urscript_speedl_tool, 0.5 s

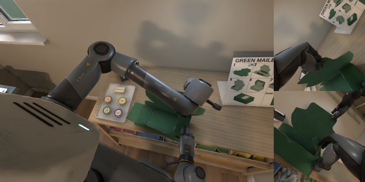R 131 790 228, 13 80 59, 26 -60 76, 68, tips 16 4 123, 27 89 125, 6 89 125, -13 40 67. L 159 600 366, -24 97 11, -45 -1 -89, 0, tips 17 -38 123, 24 -51 124, 6 -51 124, -14 -43 56. Base. Camera 1649, -12 82 56, 99 15 0

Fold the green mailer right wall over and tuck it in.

speedl(in_tool([-0.001, -0.003, 0.003, -0.04, 0.56, -0.04]), a=5) # right
rq_move(80) # right
set_thumb([0.000, 0.000, 0.000]) # right
set_index([0.000, 0.000, 0.000]) # right
set_middle([0.000, 0.000, 0.000]) # right
set_ring([0.000, 0.000, 0.000]) # right
speedl(in_tool([0.000, 0.000, 0.000, 0.00, 0.00, 0.00]), a=5) # left
rq_move(255) # left
set_thumb([0.000, 0.000, 0.000]) # left
set_index([0.000, 0.000, 0.000]) # left
set_middle([0.000, 0.000, 0.000]) # left
set_ring([0.000, 0.000, 0.000]) # left
set_base([0.000, 0.000, 0.000])
